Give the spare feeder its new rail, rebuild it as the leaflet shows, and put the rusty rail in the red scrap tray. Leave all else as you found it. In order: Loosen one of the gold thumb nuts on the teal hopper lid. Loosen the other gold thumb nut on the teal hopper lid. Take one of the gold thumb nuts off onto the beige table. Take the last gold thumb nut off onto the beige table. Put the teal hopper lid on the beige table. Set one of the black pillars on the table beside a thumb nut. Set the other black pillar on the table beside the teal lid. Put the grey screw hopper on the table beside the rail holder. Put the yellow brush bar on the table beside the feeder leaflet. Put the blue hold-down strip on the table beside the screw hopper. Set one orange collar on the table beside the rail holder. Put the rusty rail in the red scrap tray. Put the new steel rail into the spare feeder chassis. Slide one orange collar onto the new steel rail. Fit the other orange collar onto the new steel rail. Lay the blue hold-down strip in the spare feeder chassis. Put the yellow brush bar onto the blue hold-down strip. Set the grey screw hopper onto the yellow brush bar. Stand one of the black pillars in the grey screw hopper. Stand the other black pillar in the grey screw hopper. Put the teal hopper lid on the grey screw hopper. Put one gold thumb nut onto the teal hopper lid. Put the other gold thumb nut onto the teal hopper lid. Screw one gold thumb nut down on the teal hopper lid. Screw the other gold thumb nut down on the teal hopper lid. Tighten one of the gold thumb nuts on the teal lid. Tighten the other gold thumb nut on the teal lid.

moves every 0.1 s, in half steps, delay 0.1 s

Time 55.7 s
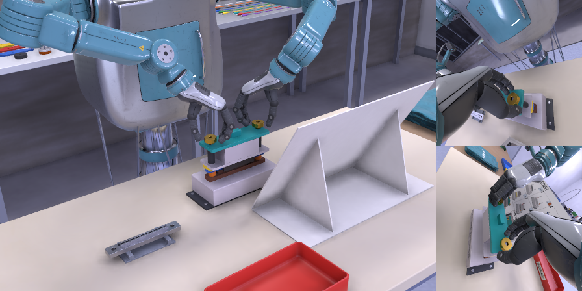C527 R493638541499600501597502477039t515520624i524573625m506574625e407569517 L522638561500600499591500458039t515481625i524426626m506427625e561575611

R502498500500610498500 L500500500500610500500
R502500501500612498500e599524514 L502500500500612500500e434492445
R500502500498596500500e593512517 L502502500500596498500
R500500500499554502500 L502500500499552496500
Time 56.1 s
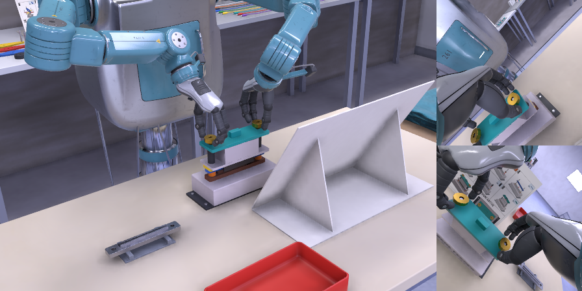C527 R493638541501600501551500414039t515520624i524573625m506574625e424575520 L522638561499600500533501406039t515481625i524426626m506427625e548574600

R500500500499518502500 L500500500500516498500
hold
hold
R500500500
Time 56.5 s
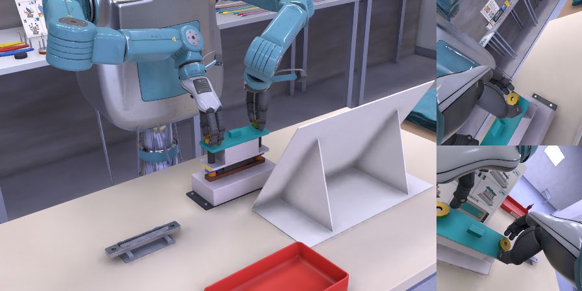C527 R493638541500600500538500407039t515520624i524573625m506574625e427575520 L522638561499600500519500402039t515481625i524426626m506427625e547573599

Rt500502500i500498500m500498500 Lt500497500i500502500m500501501
Rt500505500i500495500m500495500 Lt500493500i500506500m500504501
Rm500495500 Lm500505500
Rt500505500i500495500m500495500 Lt500494500i500506500m500506500
Rt500504500i500495500m500495500 Lt500499500i500506500m500506500
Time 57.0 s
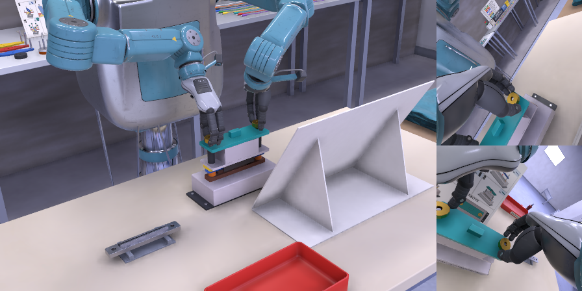C527 R493638541500600500538500407030t515524624i524569625m506569625e427575520 L522638561500600500520500402029t515475625i524432626m506431626e547573599

Rt500499500i500495500m500495500 Li500506500m500506500
Ri500495500m500495500 Li500506500m500506500
Ri500499500m500495500 Lt500495499i500502499m500502499
Rt501506499i499498499m500498499 Lt501488497i499503498m500503498
